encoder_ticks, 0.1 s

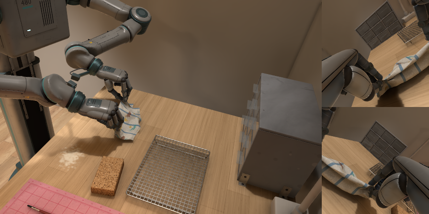R joints 88 64 67 123 -163 -33 89, 533 -86 56, 33 23 -92, 79 46 40, 0, tips 16 40 120, 23 54 121, 6 51 121, -8 29 64, -17 31 56. L joints 69 32 81 127 -112 -147 173, 457 52 55, 37 11 -92, -84 -38 -39, 0, tips 16 -40 120, 23 -51 120, 6 -51 122, -8 -28 64, -17 -31 57. Torso joints 729. Camera 928 -561 603, -37 71 -60, 85 52 9
3047,2774,2806,3443,199,1675,3066,0,16,40,120,23,54,121,6,51,121,-8,29,64,-17,31,56,2829,2416,2965,3497,770,374,4012,0,16,-40,120,23,-51,120,6,-51,122,-8,-28,64,-17,-31,57,729

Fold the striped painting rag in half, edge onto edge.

2835,2818,3003,3461,173,1675,2993,0,18,53,115,21,45,117,5,46,119,-8,29,64,-16,31,58,2737,2409,3005,3496,716,315,4012,0,17,-54,114,21,-43,117,6,-45,118,-8,-29,63,-17,-31,57,728
